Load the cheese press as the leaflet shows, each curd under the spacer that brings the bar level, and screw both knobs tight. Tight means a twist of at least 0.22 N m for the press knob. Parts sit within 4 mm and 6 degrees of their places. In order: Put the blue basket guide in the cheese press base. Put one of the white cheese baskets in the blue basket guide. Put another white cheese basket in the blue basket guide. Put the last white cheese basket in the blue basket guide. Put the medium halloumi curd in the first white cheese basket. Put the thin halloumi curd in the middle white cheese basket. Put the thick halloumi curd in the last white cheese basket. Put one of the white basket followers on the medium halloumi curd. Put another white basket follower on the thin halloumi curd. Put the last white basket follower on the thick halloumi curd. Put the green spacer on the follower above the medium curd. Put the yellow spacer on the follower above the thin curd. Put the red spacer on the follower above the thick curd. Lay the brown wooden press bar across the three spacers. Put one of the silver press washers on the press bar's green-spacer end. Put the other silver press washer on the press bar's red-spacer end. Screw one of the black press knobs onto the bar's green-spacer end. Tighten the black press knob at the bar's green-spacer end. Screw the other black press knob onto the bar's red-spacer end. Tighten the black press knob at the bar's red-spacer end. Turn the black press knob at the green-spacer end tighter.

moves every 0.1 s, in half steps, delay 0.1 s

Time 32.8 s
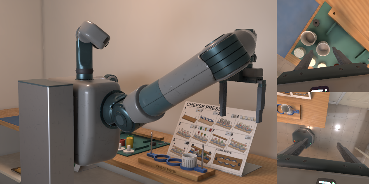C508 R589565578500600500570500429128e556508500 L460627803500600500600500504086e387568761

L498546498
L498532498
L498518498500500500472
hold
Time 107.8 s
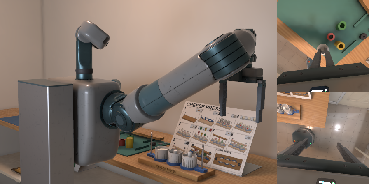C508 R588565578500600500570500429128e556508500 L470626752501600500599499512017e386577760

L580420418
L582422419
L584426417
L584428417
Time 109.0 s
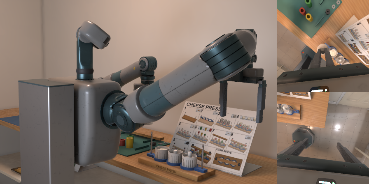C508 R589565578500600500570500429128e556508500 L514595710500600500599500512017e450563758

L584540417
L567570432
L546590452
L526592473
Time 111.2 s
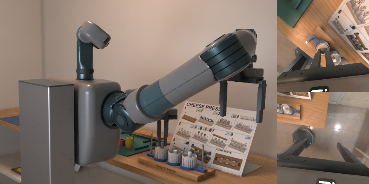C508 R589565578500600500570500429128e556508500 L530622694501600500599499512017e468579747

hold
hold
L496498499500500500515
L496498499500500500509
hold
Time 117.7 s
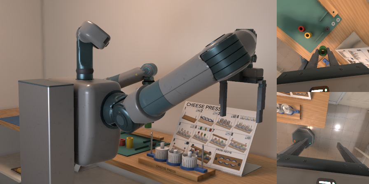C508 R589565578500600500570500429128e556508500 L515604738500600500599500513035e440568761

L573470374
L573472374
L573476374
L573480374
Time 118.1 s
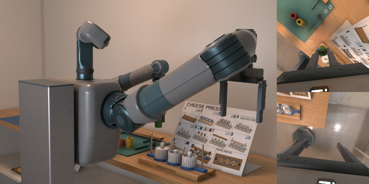C508 R589565578500600500570500429128e556508500 L528599718500600500599500512035e459564754

L574484374
L574490374
L575496372
L573504374
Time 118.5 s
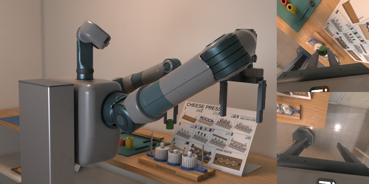C508 R589565578500600500570500429128e556508500 L540597697499600500599501512035e477561743

L573512374
L569528381
L560546396
L545560419
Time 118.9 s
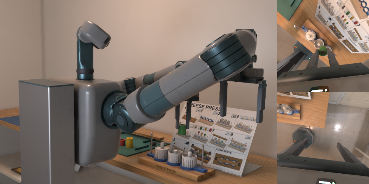C508 R589565578500600500570500429128e556508500 L552599676499600500599501513035e492560729

L526562452
L510552480
L499536494
hold
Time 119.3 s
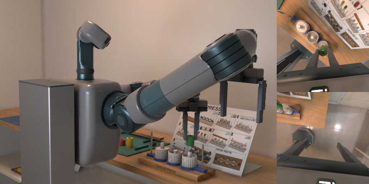C508 R589565578500600500570500429128e556508500 L558608666499600500599501513035e498564721

L496506499
L498502500
hold
hold
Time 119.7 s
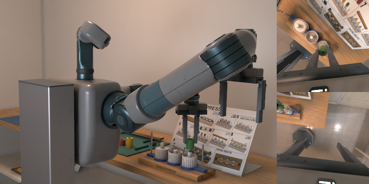C508 R589565578500600500570500429128e556508500 L558611666500600500599500512035e498566722

hold
hold
L496510499
L496524499
L496538501
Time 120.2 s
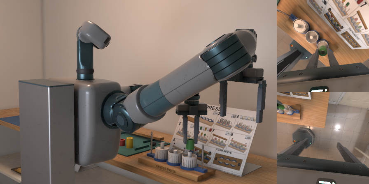C508 R589565578500600500570500429128e556508500 L558611666500600500599500512035e498566722

L496544501
L496544501
L498538500
L498526500
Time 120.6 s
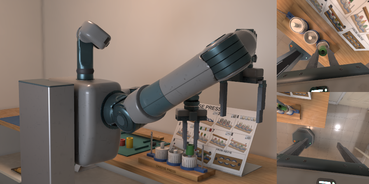C508 R589565578500600500570500429128e556508500 L558618666500600500599500512035e497570722

hold
hold
hold
L496500499500500500514
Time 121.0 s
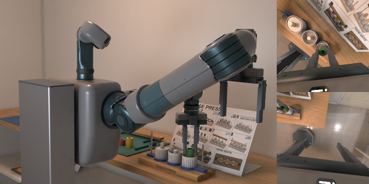C508 R589565578500600500570500429128e556508500 L558622666500600500599500512035e497572722

L496500499500500500512
L496496499
L496476499
L495454503
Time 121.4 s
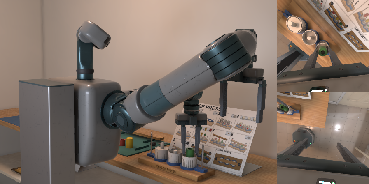C508 R589565578500600500570500429128e556508500 L558622666500600500599500512047e497573722

L484430519
L467418540500500500503
L446422567
L432436586
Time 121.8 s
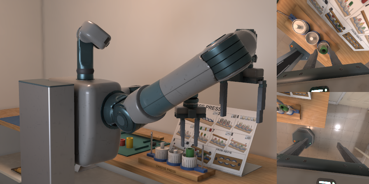C508 R589565578500600500570500429128e556508500 L557613668500600500599500512050e496567724

L420454600
L417466606500500500503
L413476607
L413484607
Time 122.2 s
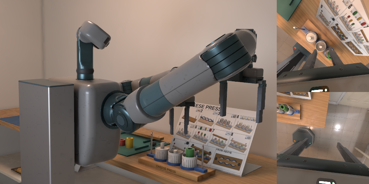C508 R589565578500600500570500429128e556508500 L545604683501600500599500512053e484563737

L413490607
L413494609500500502504
L413498609
L412502611
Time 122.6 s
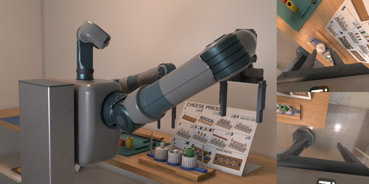C508 R589565578500600500570500429128e556508500 L532602701501600499599499512057e468563749

L413506609
L413508609502500500500
L413512609
L415516609
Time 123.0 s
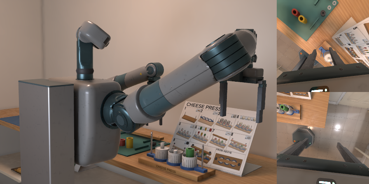C508 R589565578500600500570500429128e556508499 L518603719500600499599500512057e449565758

L415522607
L415526607
L415534605
L418540604
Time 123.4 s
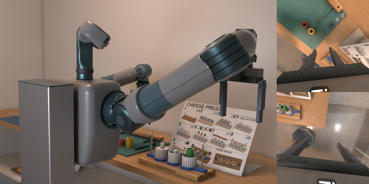C508 R589565578500600500570500429128e556508499 L505606737500600499599500512057e429568763

L426552591
L437560577
L457562552
L473556531
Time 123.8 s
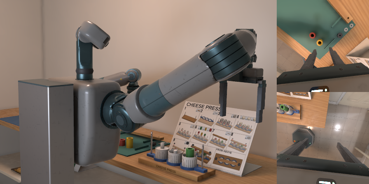C508 R589565578500600500570500429128e556508499 L493614753500600499599500512057e413571764

L487542512
L495524503
hold
L498504500
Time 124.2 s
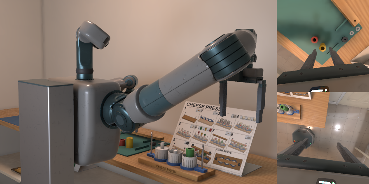C508 R589565578500600500570500429128e556508500 L490622757500600500599500512057e408575764

hold
hold
hold
L496500499
L496512499
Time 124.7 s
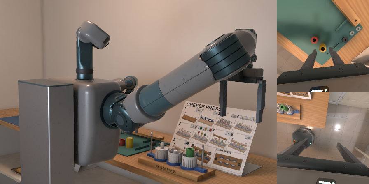C508 R589565578500600500570500429128e556508500 L490623757500600500599500512057e408575764

L496528499
L496544499
L496550499
L496546499
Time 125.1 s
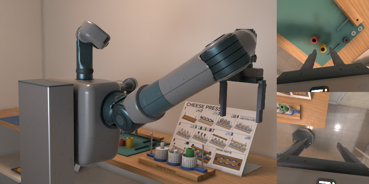C508 R589565578500600500570500429128e556508500 L490627757500600500599500512057e407577763

L498536500
L498524498
L498514500500500500468
hold
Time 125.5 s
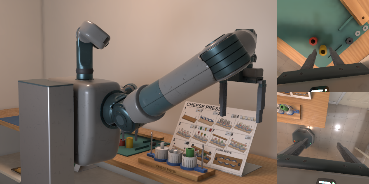C508 R589565578500600500570500429128e556508500 L490634757500600500599500512057e406580763

hold
hold
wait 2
L498488498
L498466498
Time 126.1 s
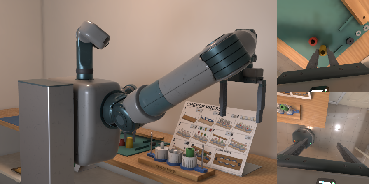C508 R589565578500600500570500429128e556508500 L490634757500600500599500512035e406580763

L504436493
L512408480
L526396460
L541394439
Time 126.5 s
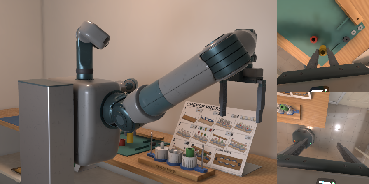C508 R589565578500600500570500429128e556508500 L491624755500600500599500512035e408577763

L555402421
L563412409
L567424401
L570432398
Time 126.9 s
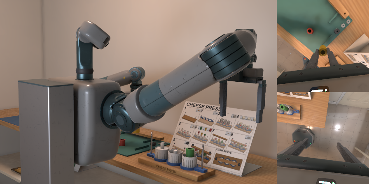C508 R589565578500600500570500429128e556508500 L500609743500600500599500512035e421570764

L570438394
L573442392
L575450391
L576456389
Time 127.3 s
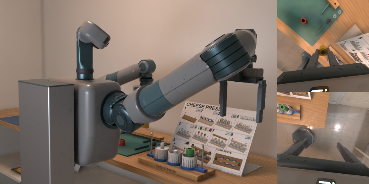C508 R589565578500600500570500429128e556508500 L512599726500600500599500512035e440565761

L576462389
L576470387
L578478385
L579490383
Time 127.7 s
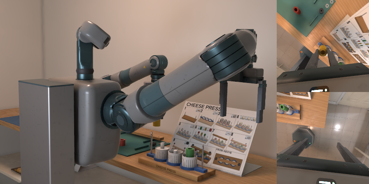C508 R589565578500600500570500429128e556508500 L525593707499600500599501512035e460559754

L578506385
L575528391
L565550403
L550572424
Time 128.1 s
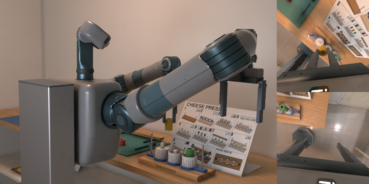C508 R589565578500600500570500429128e556508500 L538595688499600500599501512035e477557743

L533580449
L515574475
L504556489
L499536496
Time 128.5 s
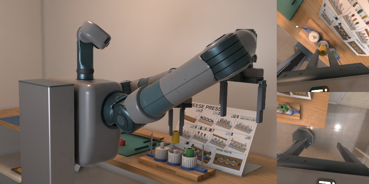C508 R589565578500600500570500429128e556508500 L544607680500600500599500512035e485564736

hold
L496506499
L496502499
hold
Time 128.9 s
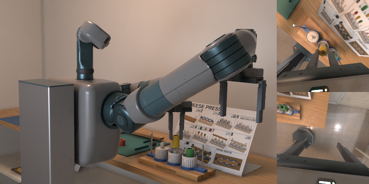C508 R589565578500600500570500429128e556508500 L544611680500600500599500512035e485567736

hold
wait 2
L498510500
L498524500
L498540502
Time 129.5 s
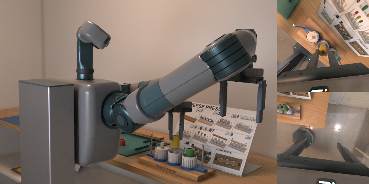C508 R589565578500600500570500429128e556508500 L544611680500600500599500512035e485567736

L498546502
L498544502
L496540499
L498526500
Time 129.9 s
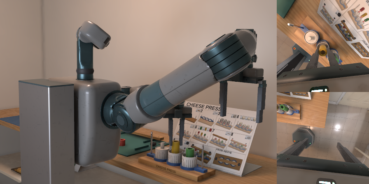C508 R589565578500600500570500429128e556508500 L544618680500600500599500512035e484572736

hold
hold
hold
hold
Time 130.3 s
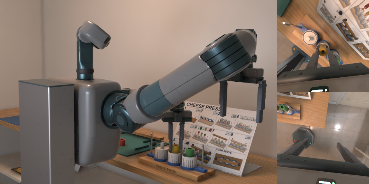C508 R589565578500600500570500429128e556508500 L544622680500600500599500512035e483574736

L496498499500500500514
L496498499500500500512
hold
hold
L498488502
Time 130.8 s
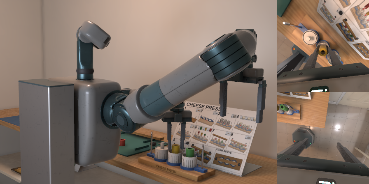C508 R589565578500600500570500429128e556508500 L544622680500600500599500512047e483574736

L498464502
L490436508
L477410524500500498504
L459404549
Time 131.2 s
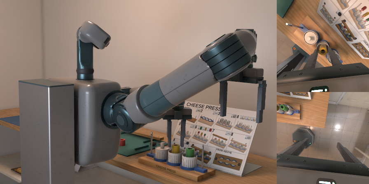C508 R589565578500600500570500429128e556508500 L544618680500600500599500512047e484571737

L440416576
L425440597
L415462609
L411482615500500502503
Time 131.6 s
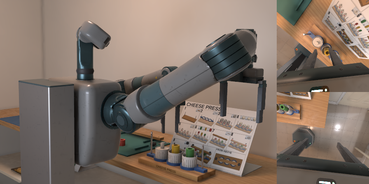C508 R589565578500600500570500429128e556508500 L536604691501600500599499512051e475563744

L409496614
L409506614
L409514614
L409520614
